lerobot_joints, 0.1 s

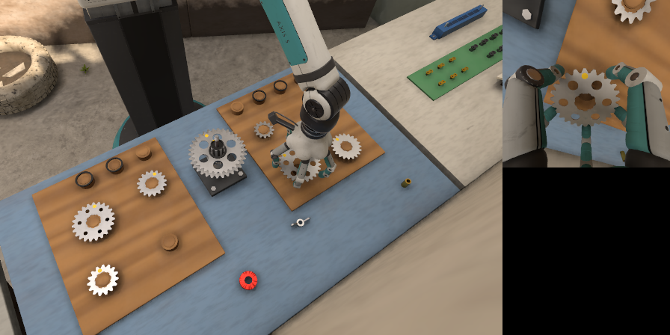R joints -29 61 75 0 43 -47, 619 310 60, 0 0 -100, 25 97 0, 105, tips 0 -65 147, 58 -19 147, 34 47 147, -35 48 147, -58 -20 147. Torso joints 805. Base. Camera 942 21 770, -43 20 -88, 33 94 5
{"j1.pos": -28.9, "j2.pos": 61.3, "j3.pos": 75.1, "j4.pos": 0.0, "j5.pos": 43.3, "j6.pos": -46.5, "grip.pos": 67, "thumb_x.pos": 0.0, "thumb_y.pos": -64.9, "thumb_z.pos": 146.9, "index_x.pos": 57.7, "index_y.pos": -19.3, "index_z.pos": 147.0, "middle_x.pos": 34.3, "middle_y.pos": 46.6, "middle_z.pos": 147.0, "ring_x.pos": -34.8, "ring_y.pos": 47.9, "ring_z.pos": 146.5, "little_x.pos": -57.6, "little_y.pos": -19.6, "little_z.pos": 146.8, "t1.pos": 805.0, "forward.pos": 0.0, "left.pos": 0.0, "turn_left.pos": 0.0}

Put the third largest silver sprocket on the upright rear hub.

{"j1.pos": -27.1, "j2.pos": 54.0, "j3.pos": 82.7, "j4.pos": 0.0, "j5.pos": 43.2, "j6.pos": -45.3, "grip.pos": 57, "thumb_x.pos": 0.0, "thumb_y.pos": -64.8, "thumb_z.pos": 146.9, "index_x.pos": 51.6, "index_y.pos": -17.1, "index_z.pos": 146.9, "middle_x.pos": 32.1, "middle_y.pos": 43.9, "middle_z.pos": 146.9, "ring_x.pos": -32.3, "ring_y.pos": 43.9, "ring_z.pos": 147.1, "little_x.pos": -52.0, "little_y.pos": -17.1, "little_z.pos": 146.8, "t1.pos": 805.1, "forward.pos": -0.1, "left.pos": 0.0, "turn_left.pos": 0.0}
